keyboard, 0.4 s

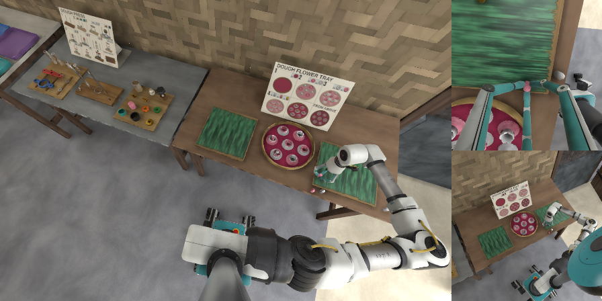R 503 1041 301, 0 100 0, -72 0 -69, 13, tips 0 -11 201, 11 7 201, -13 8 202. Base. Camera 1077, -1 92 39, 100 1 0

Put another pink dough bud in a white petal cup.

> r20 x13 index -1 -1 0
